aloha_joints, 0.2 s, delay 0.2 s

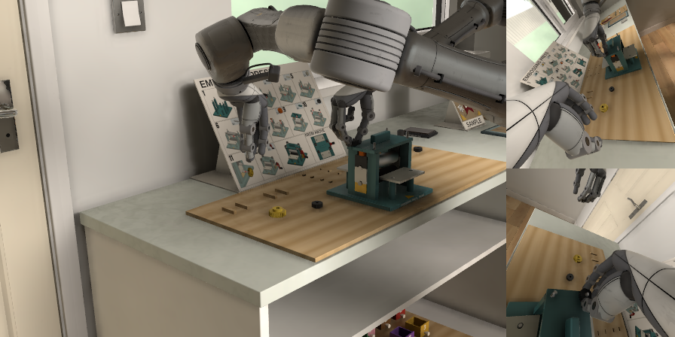R joints 104 44 -93 114 80 -40 40, 590 70 910, -1 -1 -100, 49 87 -1, 5, tips 17 39 133, 26 65 134, 6 57 132, -11 43 67. L joints 101 97 -94 107 131 -57 -39, 568 402 958, 0 0 -100, -50 87 0, 29, tips 15 -28 134, 25 -74 135, 7 -74 135, -12 -74 131. Torso joints 555. Base. Camera -283 1229 1281, 69 -67 -29, -70 -71 -3
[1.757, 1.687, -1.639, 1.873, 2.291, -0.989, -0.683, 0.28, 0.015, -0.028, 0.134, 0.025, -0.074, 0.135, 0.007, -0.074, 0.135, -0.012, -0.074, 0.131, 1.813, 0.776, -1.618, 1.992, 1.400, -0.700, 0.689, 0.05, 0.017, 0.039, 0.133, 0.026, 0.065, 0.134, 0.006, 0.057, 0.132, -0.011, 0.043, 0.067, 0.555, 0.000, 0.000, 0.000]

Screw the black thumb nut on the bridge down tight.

[1.755, 1.690, -1.639, 1.872, 2.294, -0.989, -0.688, 0.28, 0.015, -0.029, 0.134, 0.025, -0.074, 0.135, 0.007, -0.075, 0.135, -0.012, -0.074, 0.131, 1.843, 0.680, -1.631, 2.081, 1.070, -1.133, 1.639, 0.00, 0.018, 0.053, 0.129, 0.024, 0.058, 0.133, 0.006, 0.056, 0.132, -0.011, 0.044, 0.063, 0.555, 0.000, 0.000, 0.000]
